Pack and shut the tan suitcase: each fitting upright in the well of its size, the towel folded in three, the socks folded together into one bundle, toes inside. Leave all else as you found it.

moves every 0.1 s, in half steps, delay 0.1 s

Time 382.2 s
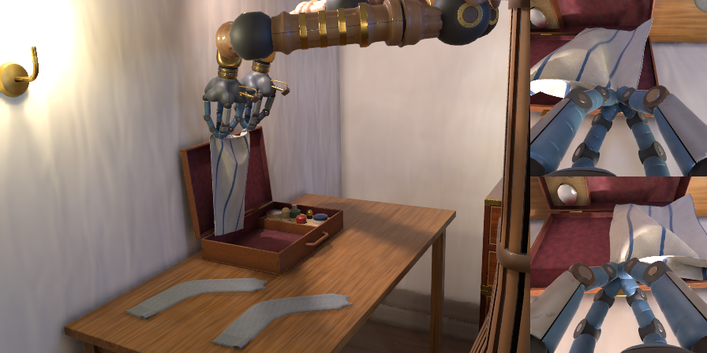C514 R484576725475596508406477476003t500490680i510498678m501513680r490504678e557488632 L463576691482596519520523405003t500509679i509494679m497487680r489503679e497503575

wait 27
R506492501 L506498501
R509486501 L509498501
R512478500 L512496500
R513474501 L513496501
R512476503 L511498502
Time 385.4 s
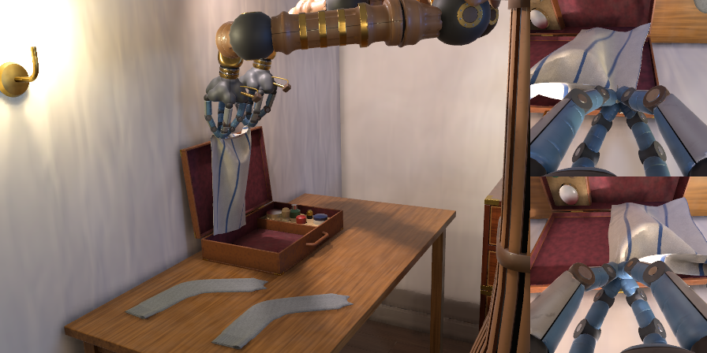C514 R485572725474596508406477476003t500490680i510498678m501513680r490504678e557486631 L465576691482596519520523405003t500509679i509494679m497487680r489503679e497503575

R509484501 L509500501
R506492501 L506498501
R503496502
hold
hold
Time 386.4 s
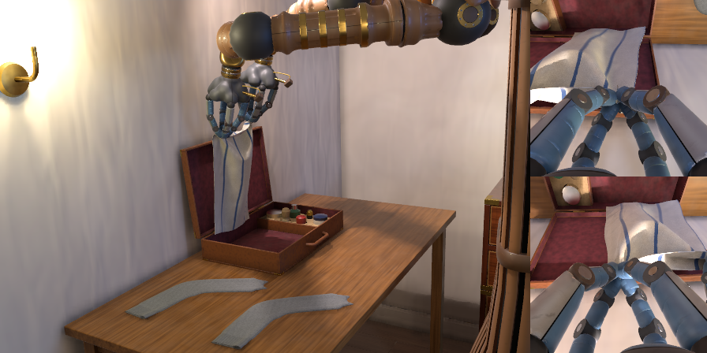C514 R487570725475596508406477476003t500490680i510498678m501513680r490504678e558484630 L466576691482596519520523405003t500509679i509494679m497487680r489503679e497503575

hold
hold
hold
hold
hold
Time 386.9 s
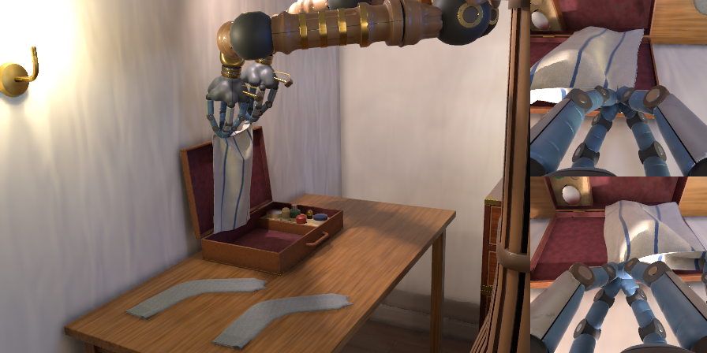C514 R487569725475596508406477476003t500490680i510498678m501513680r490504678e558484630 L466575691482596519520523405003t500509679i509494679m497487680r489503679e497503574

hold
hold
hold
hold
hold
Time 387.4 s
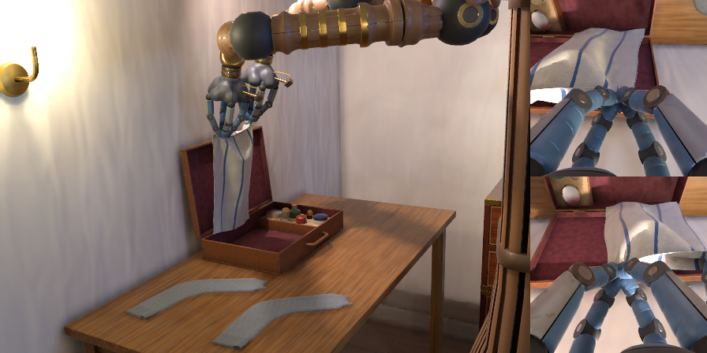C514 R487569725475596508406477476003t500490680i510498678m501513680r490504678e558484630 L466575691482596519520523405003t500509679i509494679m497487680r489503679e497503574

hold
hold
hold
hold
hold
hold
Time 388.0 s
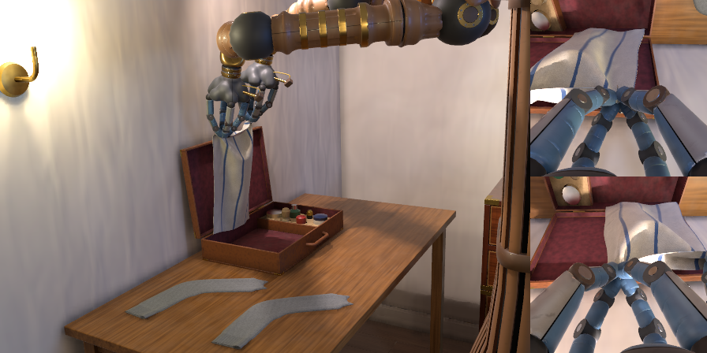C514 R487569725475596508406477476003t500490680i510498678m501513680r490504678e558484630 L466575691482596519520523405003t500509679i509494679m497487680r489503679e497503574

hold
hold
hold
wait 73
R505502499 L507506500
R508506498 L510514499
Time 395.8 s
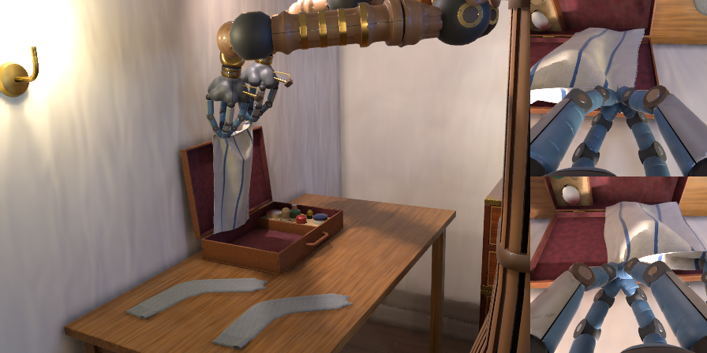C514 R487569725475596508406477476003t500490680i510498678m501513680r490504678e558484630 L466575691482596519520523405003t500509679i509494679m497487680r489503679e497503574

R511512497 L511520497
R511518497 L511526497
R510530499 L510538499
R507542500 L508546502e503526506
R504548500 L505548503e503524506
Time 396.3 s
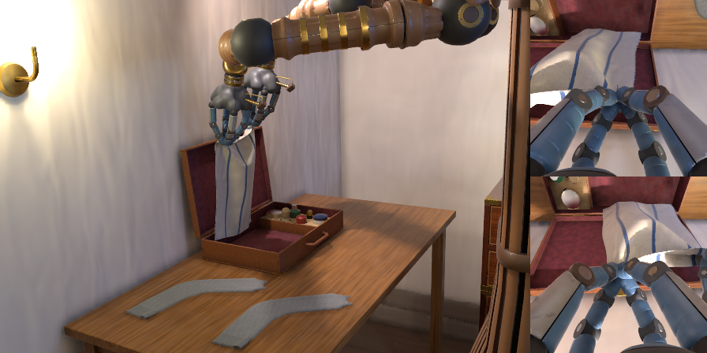C514 R489574723475596508406477475003t500490680i510498678m501513680r490504678e558486629 L468583690482596519520523405003t500509679i509494679m497487680r489503679e498507573

R506548501 L507548500e503526506
R514548496 L515548495
R523548488500500500500 L520548489500500500500
R534552481498500499500 L533552482
R541556477 L539554476499500497500e505534487
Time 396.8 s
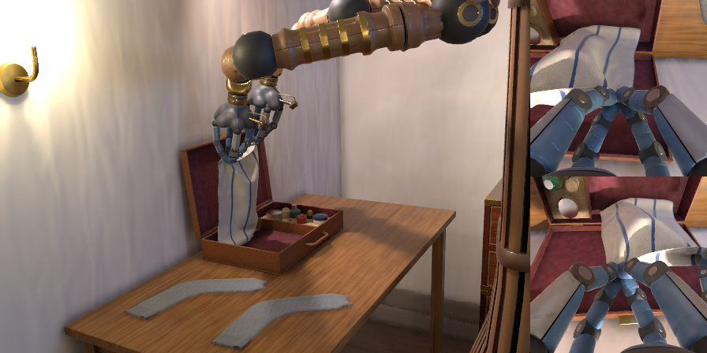C514 R491589722475597508406477476003t500490680i510498678m501513680r490504678e558493628 L470597689482597519520523405003t500509679i509494679m497487680r489503679e498515573

R544558477499500497500 L545558475e506534485
R545556475 L545556475498500499500e506532485
R545556475498500499500 L546556476e507532488
R545556475498500499500 L545556475499502497500
R545556478499500497500e513536482 L543556474498500496500
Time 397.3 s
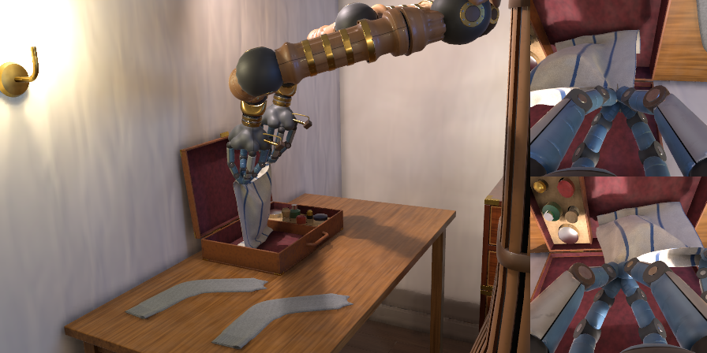C514 R502605715476597507405479476003t500490680i510498678m501513680r490504678e562501622 L481613682483597518521522405003t500509679i509494679m497487680r489503679e500523567

R544558477e513542486 L544558477
R530562485e507542495 L527560486500500500500
R509564496501500503500e500546507 L509564496502502504500
R484562512503500506500e497554517 L486562513503500506500
R463552527504500509500 L464552526505500507500
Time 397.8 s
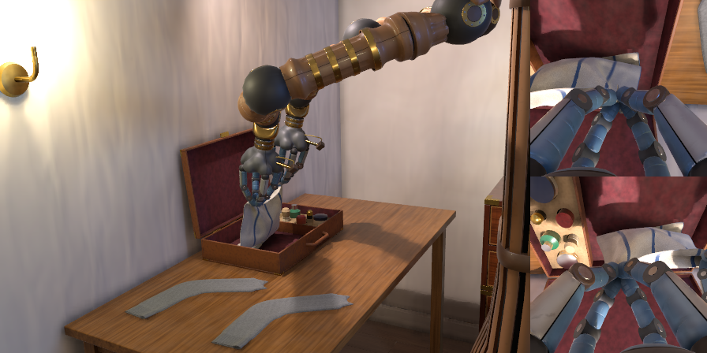C514 R510622710477597507405479476003t500490680i510498678m501513680r490504678e565511618 L489631677484597518520521404003t500509679i509494679m497487680r489503679e503533564

R456548532506500510500 L454546531506500510500
R456548532507500511500 L454546531507500511500
R454546531507500511500 L455546529507500511500e510526534
R454544531507500511500 L454544531506500513500
R454544531506500513500 L454544531506500513500
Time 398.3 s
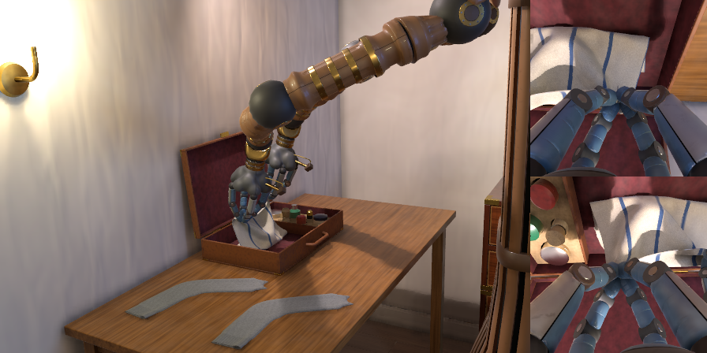C514 R497637718469594512407473474003t500490680i510498678m501513680r491504678e563524626 L477645685476594523518528406003t500509679i509494679m497487680r489503679e506541571

R454546531506500513500 L454546531507500511500
R454548531506500513500 L452546530507500511500
R461546528506500510500 L459544527506500510500e516526544
R488540512 L482534515e511518532
R517532491500500500500 L505522499500500500500e508512514
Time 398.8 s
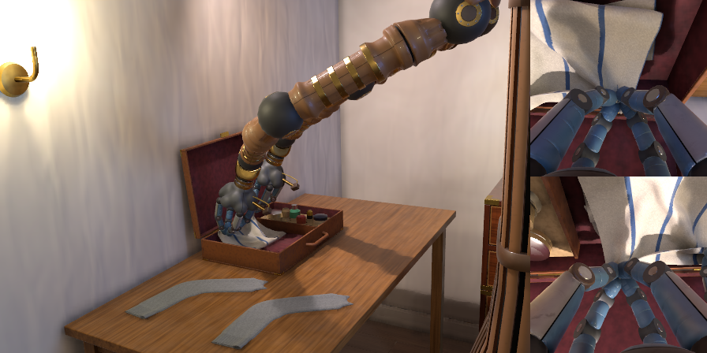C514 R484650727461590517410466473003t500490680i510498678m501513680r491504678e561536637 L463659693468591528516534407003t500509679i509494679m497486680r489503679e510549582

R538524478498500496500 L521512487498500496500e506508501
R547520472494500494500 L529508482497500494500e504504498
R543524474493500492500 L531508483495500493500
R537530480494500490500 L526512487494500490500
R533534482493500489500 L524516491493500489500
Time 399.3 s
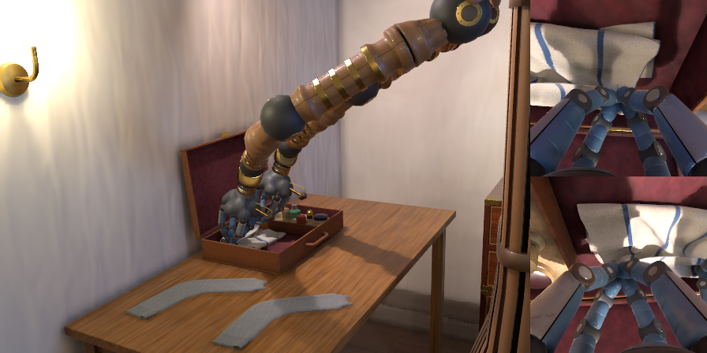C514 R493658721465592514409469474003t500490680i510498678m501513680r491504678e564539634 L468663690472592526517531407003t500509679i509494679m497486680r489503679e511551582

R530534485491500488500 L521514491491500488500
R525528489493500489500 L518510492493502489500
R518520492495500493500e498512515 L513506494495500493500
R510508494498500496500 L507502495498500496500
hold
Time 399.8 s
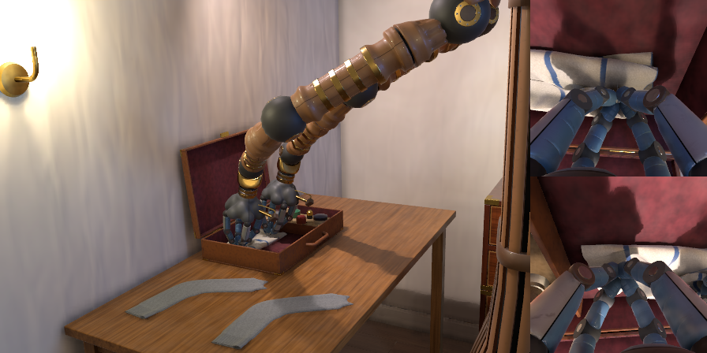C514 R500667717474596508406476476003t500490680i510498678m501513680r491504678e564541636 L473667687481596520520524405003t500509679i509494679m497486680r489503679e512552583

hold
hold
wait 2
R502500501
hold
hold
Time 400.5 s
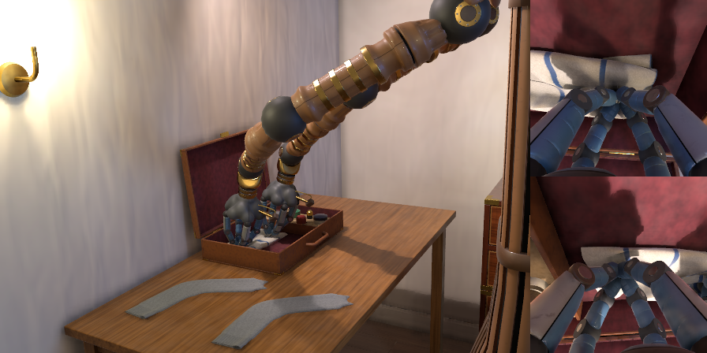C514 R500668717474596508406477475003t500490680i510498678m501513680r491504678e564541637 L473668687482596520519524405003t500509679i509494679m497486680r489503679e512552584

R502498501
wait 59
R506498501501500498500t500527481i468502475m499465473r530496476 L506498494497500501500t500476483i467505474m503536473r535497473
R512498503t500510492i484502486m499481485r515496487 L509498489496498502500t500492492i483504486m503520484r518497485
R514498504504502498500t500489497i512502499m499508498r489496499 L510498487496498502500t500511499i513504500m503494496r490497499
R517498503505502499500t500478500i523502502m499523501r478496502 L511498485496500502500t500523500i523504502m503480499r477497501
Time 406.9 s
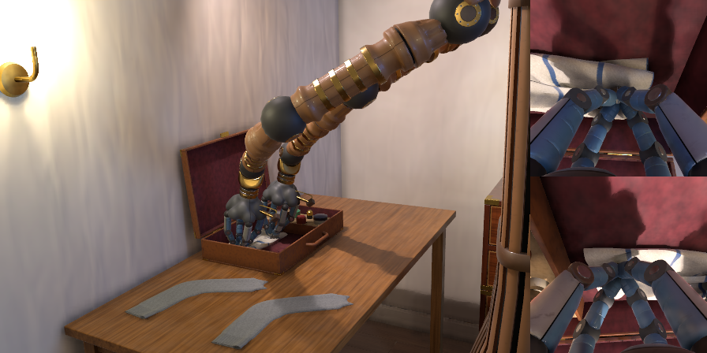C514 R501668717475596509406478476004t500489679i511498677m501513678r490503676e564541636 L474668685481596518520522405005t500510678i510494678m497486678r488503678e512551583

R519498504505502499500t500479501i526502503m499524502r473497504 L512496484496500502500t500523502i526504502m502476502r476496502
R518500506504502498500t500485501i517501502m500517501r481499503 L510498483495498504500t500516501i518504501r482498501e497494501
R514500504504500498500t500494500i506500501m500505500r492500501 L511498485495498501500t500506500i507502500m500493501r494500500
R512496503504500498500t500498500i501500500r499500500 L509496489495498501500t500501500m500499500
R509484501 L506486494m500501500r501500500
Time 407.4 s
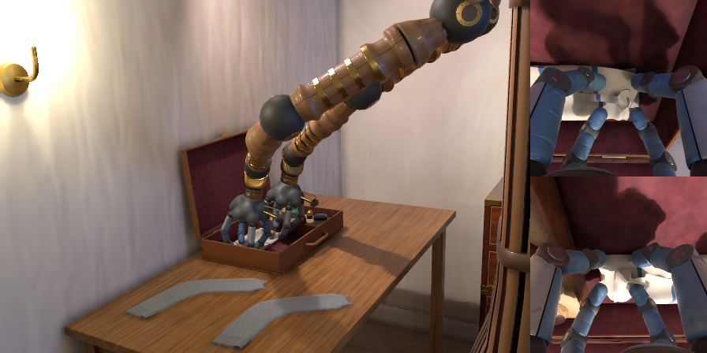C514 R505668718478596514405481476051t500465679i535500679m500535679r465500679e566542633 L476667681479597514521519404052t500535678i535500679m500464679r464500679e511550581

R507470500 L505470499t500498500i496500499m500503499r503500499
R507454500 L504452498t500495498i492500497m500508497r508500497
R508442498 L508440498t500501500i501500500m500500501r500500501
R507434495498500496500e490462490 L513434494498500496500t500502501i503500501m500498501r498500501e482464487
R509428496495500493500e484456495 L517428491495500493500e480456491
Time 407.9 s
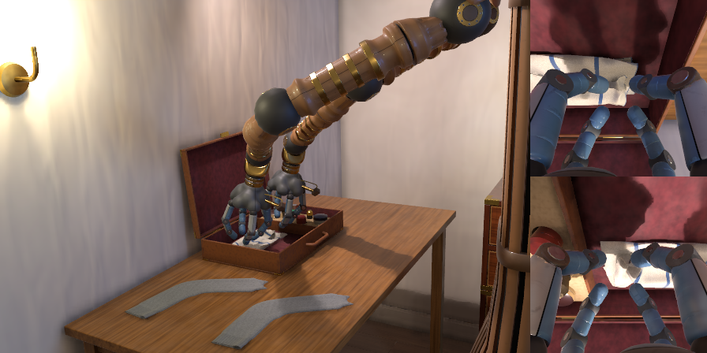C514 R507656717478597514405482476050t500465679i535500679m500535679r465500679e565536629 L477656680478597514521518404046t500533678i532500678m500468678r468500678e508546577

R512418495492500486500e477442503 L529416487492500486500e480454491
R515410495488500481500e473436510 L536410482488500481500e482452492
R515422495489502482500e478446515 L531422483489502482500e485460498
R511444497492500486500 L525446489492502486500e491472504
R507472500 L515472495
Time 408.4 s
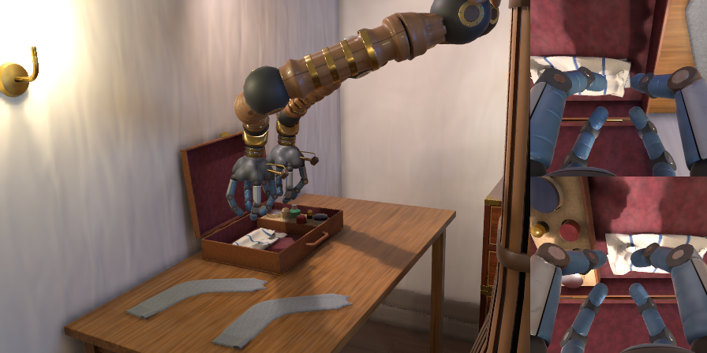C514 R510635715490599506403492477050t500465679i535500679m500535679r465500679e561520627 L484635675490599507522509403050t500535679i534500679m500465679r466500679e503533572

R503492502 L504490500498500496500
hold
hold
hold
L504498500
R499506502498502499500 L500508504
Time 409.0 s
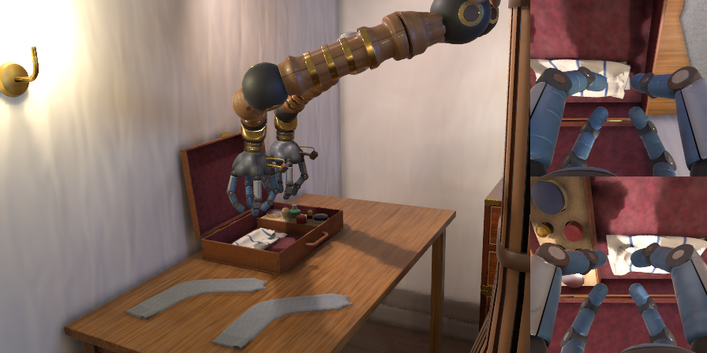C514 R510633715492600505403494477050t500465679i535500679m500535679r465500679e560518628 L485633674493600505522506403050t500535679i534500679m500465679r466500679e502531572

R491520504498502496500 L492522509498498499500
R479538509498500496500 L483540518497498498500
R469556514498500496500 L472556528496500495500
R465568517496500495500 L467566529496500495500
R463570516496500495500 L467568529496500495500e524536574
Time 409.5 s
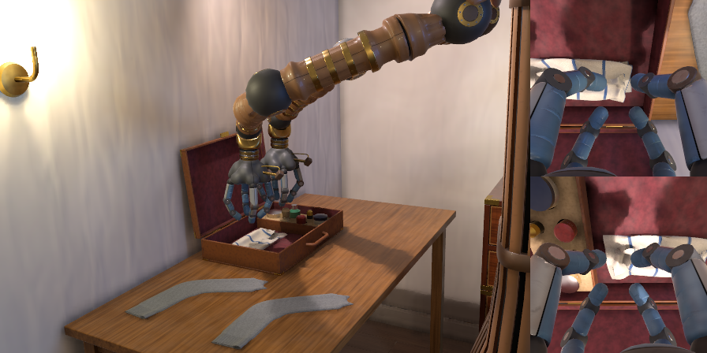C514 R505642717496600503403497478050t500465679i535500679m500535679r465500679e558523635 L481642678496600503523504403050t500535679i534500679m500465679r466500679e504536580

R467562513498500496500 L471562527498500496500e525530572
R476554509497500498500 L479552520e525530561
R485546505 L488544512500500500500e525526549
R492538502499500502500 L493538508
R497534501 L498534503
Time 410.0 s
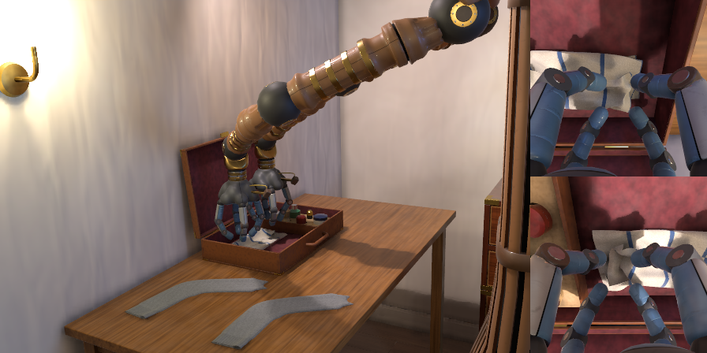C514 R497659720501600500402501478050t500465679i535500679m500535679r465500679e556535651 L473659684500600500523499403050t500535679i534500679m500465679r466500679e511544596

R499534502 L500534500
R503532502 L502530501
R503524499 L502524501
R503512499 L502512501
R503504499
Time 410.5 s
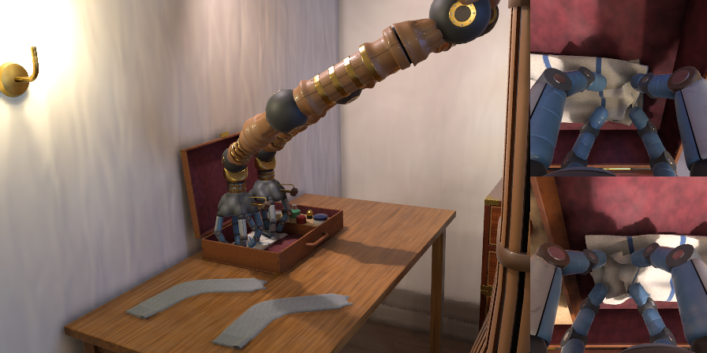C514 R496668720500600500402500478050t500465679i535500679m500535679r465500679e557540655 L473668685500600500523500403050t500535679i534500679m500465679r466500679e515549601

L504498498500500500500
hold
hold
hold
Rt500503500i497500500m500497500r503500500 Lt500497500i498500500m500502500r502500500
Rt500506500i495500500m500495500r505500500 Lt500495500i495500500m500504500r505500500
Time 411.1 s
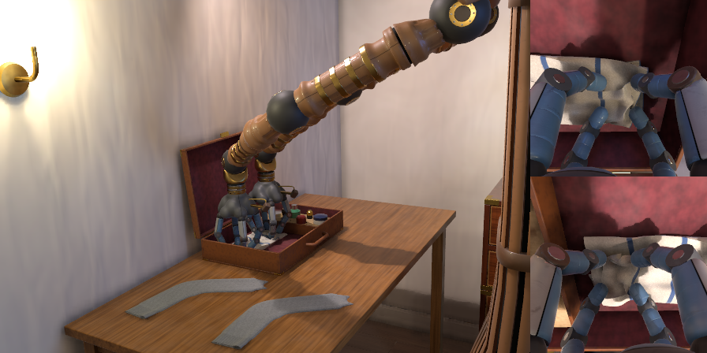C514 R496669720500600500402500478050t500465679i535500679m500535679r465500679e557541656 L473669684500600500523500403050t500535679i534500679m500465679r466500679e515550601

R503496502m500495500r505500500 L504496500t500494500
Rt500506500i495500500m500495500r505500500 Lt500495500i495500500m500504500r505500500
R503498499t500506500i495500500m500495500r505500500 Lt500495500i495500500m500504500r505500500
Rt500506500i495500500m500494500r505500500 Lt500495500i495500500m500504500r505500500
Rt500506500i495500500m500494500r506500500 Lt500495500i495500500m500505500r505500500
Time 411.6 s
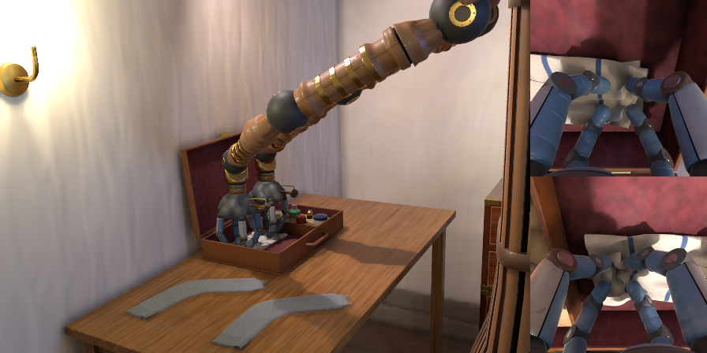C514 R496669720500600500402500478033t500475679i528500679m500528679r472500679e557541655 L473669685500600500523500403036t500526679i527500679m500471679r473500679e515550601

Rt500506500i495500500m500494500r506500500 Lt500495500i495500500m500505500r505500500
Rt500506500i495500500m500494500r506500500 Lt500494500i495500500m500505500r505500500
Rt500506500i494500500m500494500r506500500 Lt500494500i494500500m500505500r506500500
Rt500506499i494500499m500493499r506500499 Lt500494500i494500500m500505500r506500500
Rt500506499i494500499m500493499r507500499 L503496499t500494500i494500500m500505500r506500500
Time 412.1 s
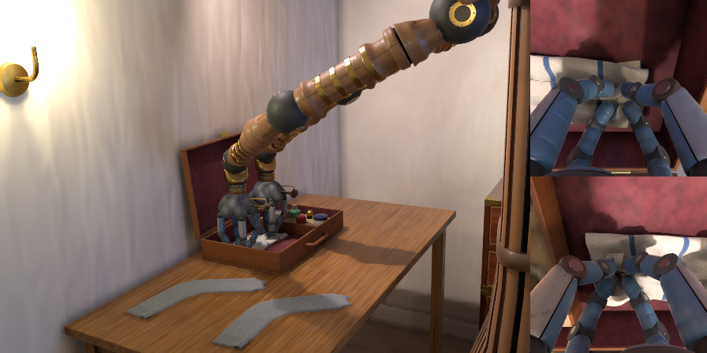C514 R496669720500600500402500478016t500484679i520500679m500519680r481500680e557541655 L473669685500600500523500403019t500517679i520500679m500478679r480500679e515550601

R504496500t500506500i494500500m500493500r506500500 Lt500494500i494500500m500505500r506500500
Rm500494499r505500500 Lt500494499i494500499m500505499r506500499
Rt500505500i495500500m500493499r506500500 L505496499t500494499i493500499m500506499r507500499
Rt500506499i493500499m500493499r507500499 Lt500494500i493500499m499505500r507500499
Rt500507500i493500499m500492500r508500499 Lt500494500i493501499m499505500r507500499
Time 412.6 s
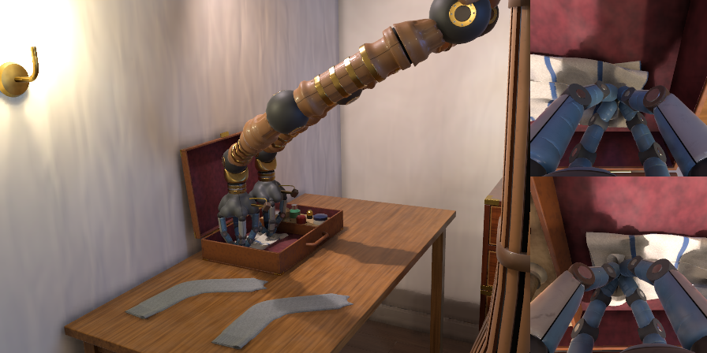C514 R496669720500600500402500478003t500491680i515500680m500513681r486500681e557541655 L473668684500600500523500403005t500509680i513499680m501485679r486500680e515550601

Rt500507499i491500498m500491500r510500499 Lt500493500i491501500m499506499r510500500
R504498500t500507499i489501500m500496497r512500498 L503496499t500493499i490502499m498508499r511500499
Ri488501499 Li489502497m498509498r511500497
Rt500511495i484500492m500486494r516499493 Lm498512499
Rt500522488i472500480m500471487r531499482 Li490501496m498512498
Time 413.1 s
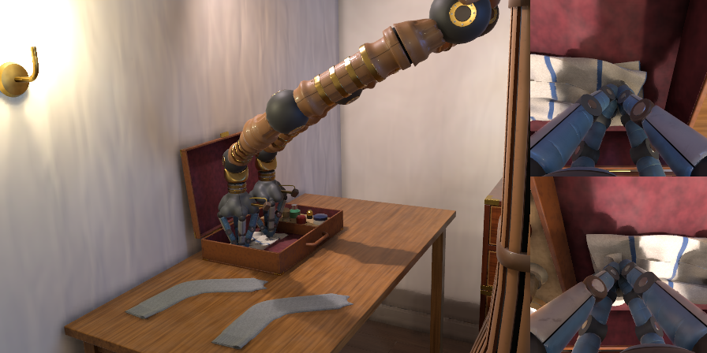C514 R497668720500600500402500478000t500492683i512500684m500510681r488501685e557540655 L473668684500600500523500403004t500509683i512499684m502486683r488500685e515550601

Rt500531481i460500468m499458475r545499470 Lt500482491i477501488m498521486r525500487
R503498499t500534479i456500465m499455468r548499466 Lt500472484i462501477m498534474r539500476
L503496499t500465478i453501466m498543464r549500466
R499490502t500535478i456502467 L502490501502500501500m498542466r549500466
R497482505501500503500r548501466 L499482502502500504500m498541467
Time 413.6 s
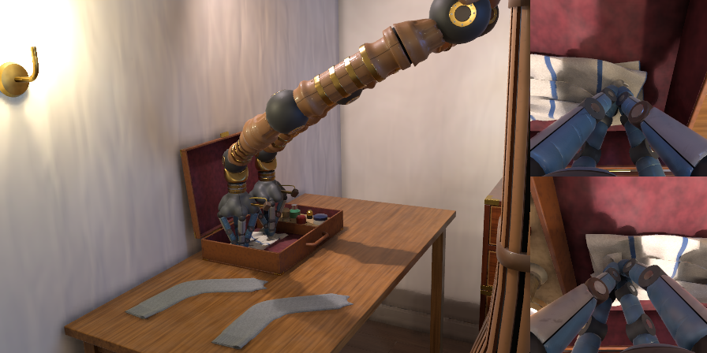C514 R497668720500600500402500478000t500492683i512498683m501505681r489499684e557540655 L473668684500600500523500403000t500507682i510499684m502488682r489500684e515550600

R494470506502500508500 L495472504506500506500
R492464507501498510500 L493464505509500505500e483482485
R489460507501500510500 L492460507509500505500e485480486
R490462510502500508500 L493462508506500506500m499540469
R489462507502500508500 L493462508506500506500
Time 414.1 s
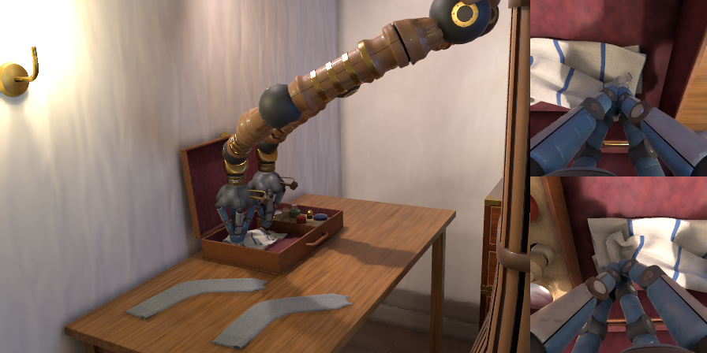C514 R493660721493600501403493478000t500492683i512498683m501505681r489499684e555535651 L471659686495600506523507403000t500507682i510499684m501489681r489500684e511545594

R491464508501500510500t500505497i494502496m499499499r506501496 L492464507508500507500m499540469
R493470508502500508500t500503496m499501498r505501495 L494470506507500504500
R497478505501500505500t500503496 L498478503505500503500
R501488503 L501488503
Rt500504497i491501496m500497497r509500495
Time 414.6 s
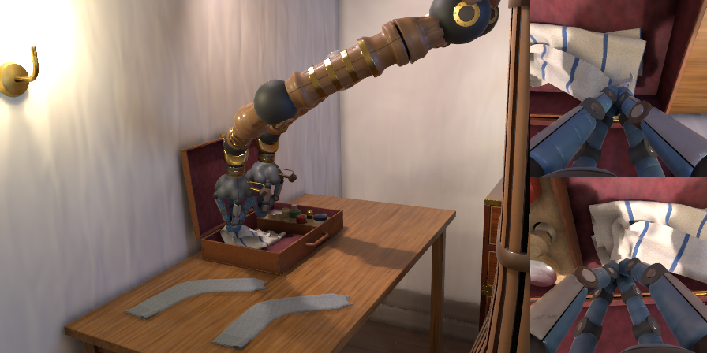C514 R490652723486599503404487477000t500491681i513499682m500509681r487500683e555529648 L468652688491599512522513403000t500507682i510499684m501489681r489500684e508542589

R502498501t500512493i479500489m500484490r521500488
Rt500515491i476500486m500480487r524500485
Rt500515491i475500484m500479486r525500484
Rt500516491i474500484m500478486r526500484
Rt500516490i472500483m500477485r527500483
R503498502i473500483
Rt500514491i475500485m500479487r524499485
Rt500516490i473500483m500477485r527499483
Rt500517489i471500481m500475483r529499481
Rt500518488i470500480m500474482r530499480
Rt500518489
Rt500520488i467500478m500471480r533499478
Rt500520487i467500477m500471479r533500477
Rt500518489i471500481m500475483r529500481
Rt500517490i472500482m500476484r528499482
Ri471500482
Rt500516490i472500483m500477485r527499483
Rt500514492i476500486m500480488r524499486
Ri476500485m500480487
hold
Rt500513492i477500486m500481488r523499486
Rr522499487
Rr523499486
Rt500515491i475500484m500479486r525499484
Rt500516490i473500483m500477485r527499483
hold
Ri472500483m500476485r527499483
Rt500516490i472500482m500476484r528499482
Rr527499482
hold
hold
hold
Rt500517490i471500482r528499482
hold
Rt500516490i472500482
Rt500514491i475500485m500479487r524499485
Rr525499485
Rt500517490i472500482m500476484r528499482
Rt500518489i469500480m500473482r530499480
Ri470500481m500474483r529499481
Rt500516490i473500483m500477485r527499483
hold
hold
Ri472500482m500476484
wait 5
R505502496t500513491i476500484m500480486r524499484
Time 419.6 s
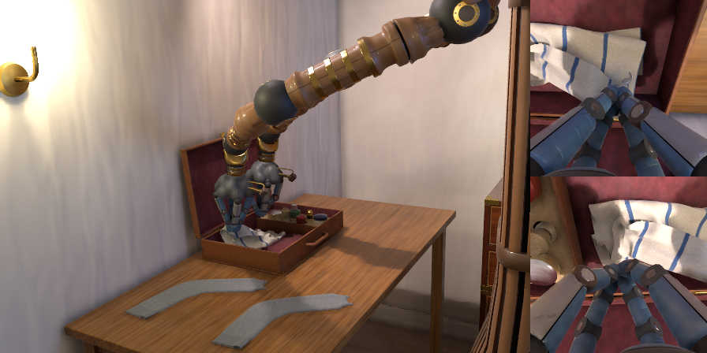C514 R490652723486599503403487477000t500493680i512500682m500508680r488501682e554529648 L468652688491599512522513403000t500507682i510499684m501489681r489500684e508542588

R507506492502500501500t500497497i494500492m500499495r506499492e506518497
R510512487503500499500t500480500i516500498m500520501r483499498
R511514481504500498500t500471500i525500499m500522499r475500499
R511514481t500477501i523501500m500526501r477500500
R510516483503500499500t500488500r486500500
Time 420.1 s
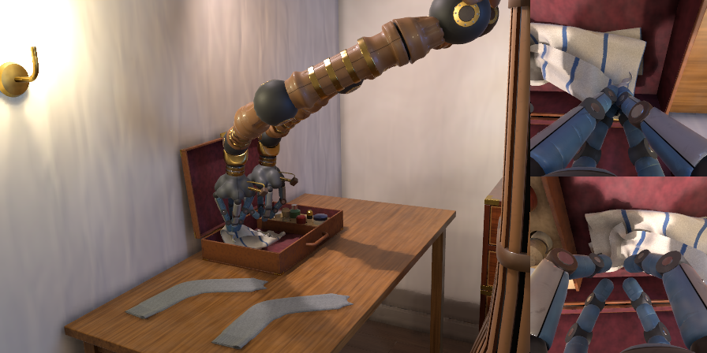C514 R492655720487599505403488477036t500469679i528500679m500525678r472500679e556532645 L468652688491599512522513403000t500507682i510499684m501489681r489500684e508542588

R510518483504500500500
R512518484503500499500
R510520490503500499500
R507522492
R503524495
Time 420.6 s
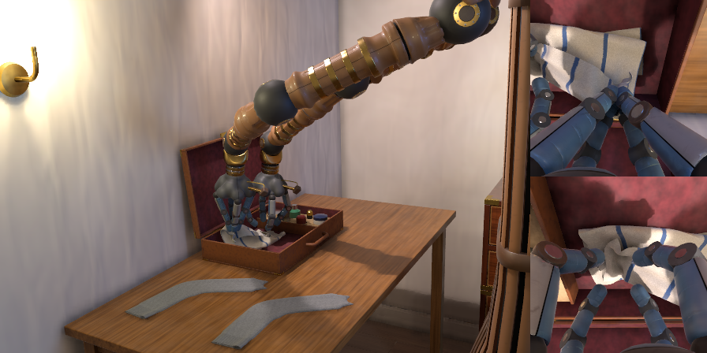C514 R494661716488599508403490477055t500462679i537500679m500537679r463500679e559535641 L468652688491599512522513403000t500507682i510499684m501489681r489500684e508542588

R502524497
R504524500
R503524502
R502520501
R503512502
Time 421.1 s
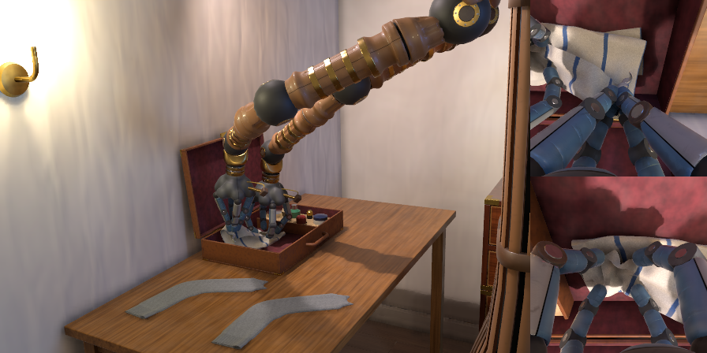C514 R494668715488599508403490477056t500462679i537500679m500537679r463500679e560539643 L468652688491599512522513403000t500507682i510499684m500490681r490499684e508542588

R504506500
hold
hold
Lt500497498i496502495m501502499r505501496
R502498501 Lt500499497r505501495
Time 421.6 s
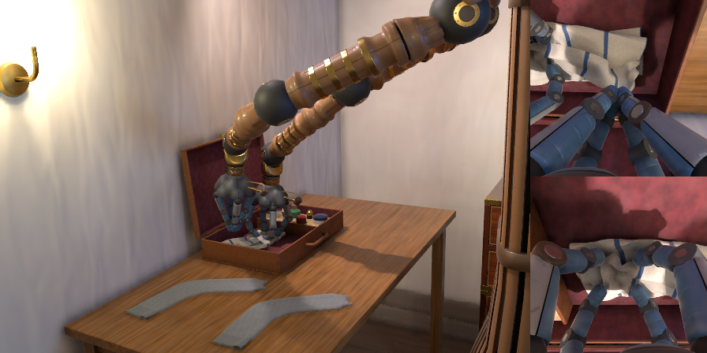C514 R494669715488599508403490477056t500462679i537500679m500537679r463500679e560541644 L468652688491599512522514403000t500507682i510498684m500491680r489499684e508542588

hold
hold
Lt500496497i491501496m500504498r509500495
Lt500489493i481501489m500515491r520500488
Lt500486492i477501487m500518489r524500486
Lt500482489i472501482m500523485r529500482
Lt500481488i469501480m500526483r531500479
Li470501480m500525483r530500480
hold
Li470501480m501525483r531500479
Lt500481488m501526483
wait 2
Lt500482488m500525483r530500480
hold
Rt500505500i496500500m500496500r504500500 Lt500481488r531500479
Lt500479486i466501476m501529479r535500476
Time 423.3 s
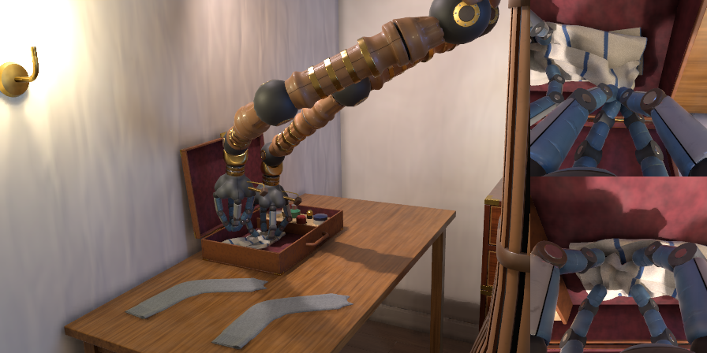C514 R494669715488599508403490477055t500462679i537500679m500537679r463500679e560541644 L468652688491599512522513403000t500508679i511499682m499492679r488500682e508542588

R502498501t500505500i496500500m500496500r504500500
R501500503t500505500i496500500m500495500r505500500
Rt500505500i496500500 Lt500478486i465501476r535500475
Rt500505500i495500500m500495500r505500500
Rt500505500i495500500m500495500r505500500 Li466501476
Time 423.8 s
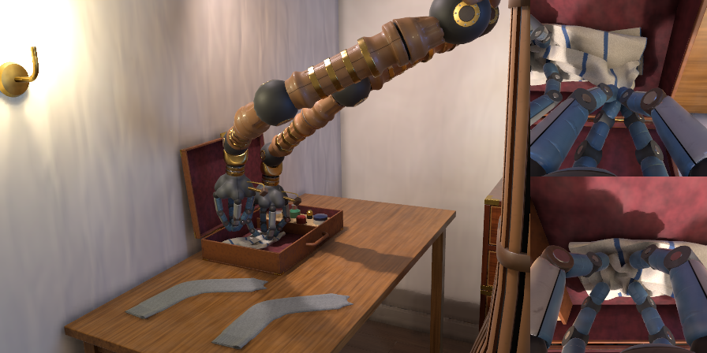C514 R494670715488599508403490477041t500471679i532500679m500531679r469500679e560541645 L468652688491599512522513403000t500507679i511499681m500492679r489500682e508542588

R502500501t500505500i495500500m500495500r505500500 Lt500479487i467501477m500528480r533500477
Rt500505500i495500500m500495500r505500500 Lt500480487i468501478m500527481
Rt500505500i495500500m500495500r505500500 Lt500481488i469501479m501526482r532500479
Rt500505500i495500500m500495500r505500500
Rt500505500i494500500m500494500r505500500
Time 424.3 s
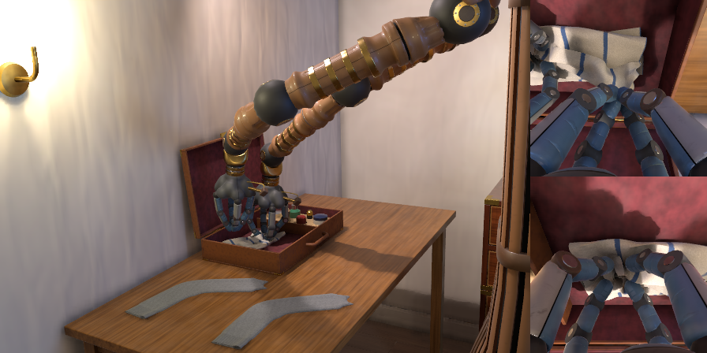C514 R494670716488599508403490477026t500479679i525500679m500524679r476500679e560541645 L468652688491599512522513403000t500508680i511499681m499492679r488500682e508542588

Rt500505500i494500500m500494500r506500500
Rt500506500i494500500m500494500r506500500
Rt500506499i494500499m500494499r506500499
Rt500506499i493500499m500493499r506500499
Rt500506499i493500499m500493499r506500499
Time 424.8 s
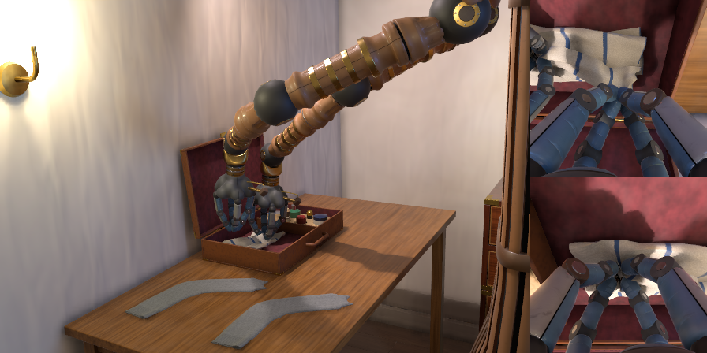C514 R494670716488599508403490477011t500487679i517500680m500517680r484500679e560541645 L468652688491599512522513403000t500508680i511499682m499492679r488500682e508542588

Rt500505500i493500499m500493499r505500500
Rt500505500i493500499m501493499r505500500
Rt500507499i492500498m501497498r506500499
R502496501t500508500i490501500r508500501
R503492502t500505499i495500497r509500500
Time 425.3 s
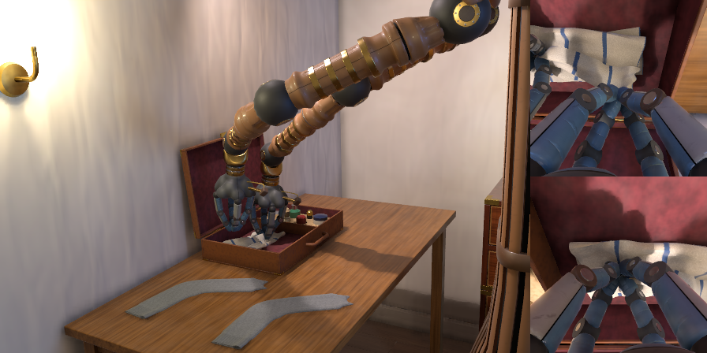C514 R494670715488599508403490477003t500491681i514500682m499514681r488500680e560541645 L468652688491599512522514403000t500508680i511499682m499492679r488500682e508542588

R504486500t500504497i492500496m501494497r510499498
R503480499t500516491i477500487m501481490r520498486
R502474501t500526485i464501478m501469480r533498474
R501472503t500532480i455501468m501461472r541498465
R498472508m501462471r540497467
